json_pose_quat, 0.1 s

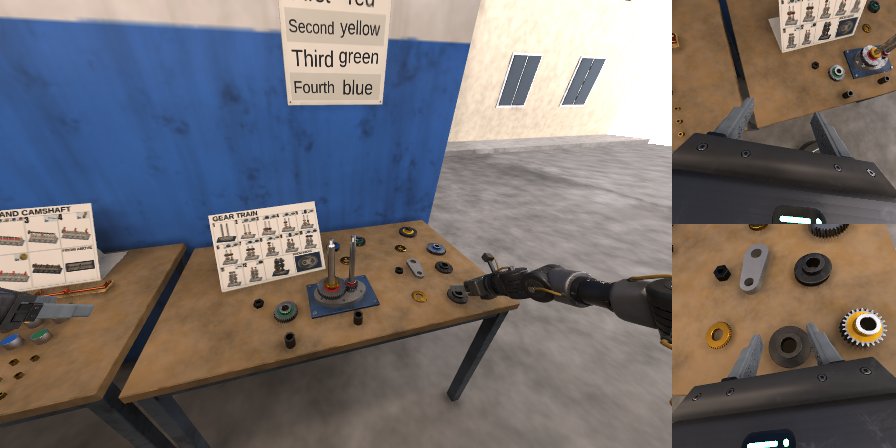R 638 -590 839, 69 12 -71, 17 -99 0, 61. L 509 412 1116, 59 -26 -77, -40 -92 0, 80. Base. Head -11 30. Camera 139 -18 1448, 85 -17 -50, -20 -98 0
{"right": {"position": [0.638, -0.590, 0.839], "rotation": [0.034, -0.921, -0.078, -0.380], "gripper": 0.061}, "left": {"position": [0.509, 0.412, 1.116], "rotation": [0.071, 0.920, -0.192, 0.334], "gripper": 0.080}, "base": [0.000, 0.000, 0.000], "head": [-0.199, 0.522]}

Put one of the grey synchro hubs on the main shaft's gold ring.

{"right": {"position": [0.636, -0.590, 0.825]}}
